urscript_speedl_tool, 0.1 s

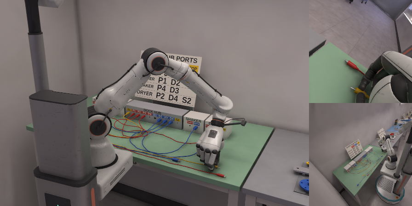R 266 834 1376, 0 100 0, -50 0 -87, 0, tips 24 54 153, 26 80 155, 9 62 96, -14 57 86, -30 57 77. Base. Camera 831, 0 35 94, 100 1 0

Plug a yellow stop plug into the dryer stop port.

speedl(in_tool([0.000, 0.000, 0.000, 0.00, 0.00, 0.00]), a=5)
rq_move(254)
set_thumb([0.000, 0.000, 0.000])
set_index([0.000, 0.000, 0.000])
set_middle([-0.001, 0.000, -0.013])
set_ring([-0.004, 0.001, -0.012])
set_little([-0.001, 0.002, -0.009])
set_base([0.000, 0.000, 0.00])
